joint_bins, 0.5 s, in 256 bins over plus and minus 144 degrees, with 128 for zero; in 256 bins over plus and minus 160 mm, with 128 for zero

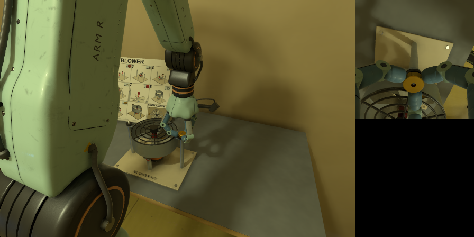R joints 0 10 126 1 36 -164, 360 -1 141, 0 1 -100, -96 29 0, 22, tips 0 -20 133, 16 9 133, -16 10 133. Torso joints 280. Base. Camera -113 -190 526, 78 34 -53, 39 -92 0

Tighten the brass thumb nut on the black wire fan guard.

128 128 128 127 128 181 5 128 142 119 114 120 115 141 120 115 128 128 128 128
